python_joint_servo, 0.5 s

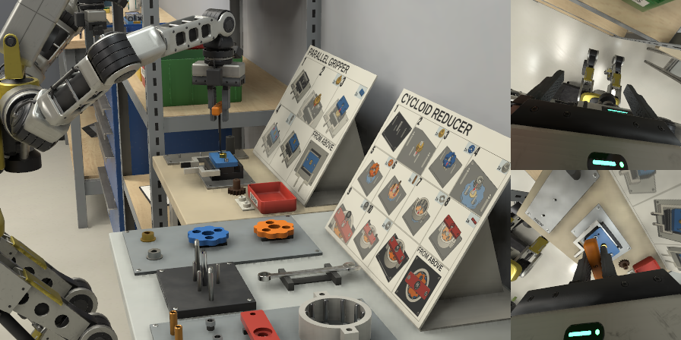R joints 146 46 -132 86 -55 96 153, 444 -310 136, -1 0 -100, 81 -59 -1, 17. L joints 127 33 -68 107 138 -115 92, 256 113 224, 0 0 -100, 0 -100 0, 110. Torso joints 239. Base. Camera -194 -2085 584, 36 89 -29, 92 -38 -1
right.servo_j([2.545, 0.805, -2.310, 1.499, -0.962, 1.679, 2.677])
right.gripper.move(0.017)
left.servo_j([2.225, 0.575, -1.185, 1.874, 2.401, -2.010, 1.611])
left.gripper.move(0.110)
torso.move(0.239)
base.move(0.000, 0.000, 0.000)

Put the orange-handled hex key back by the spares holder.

right.servo_j([2.545, 0.792, -2.301, 1.473, -0.956, 1.695, 2.662])
right.gripper.move(0.000)
left.servo_j([2.222, 0.575, -1.186, 1.876, 2.399, -2.008, 1.611])
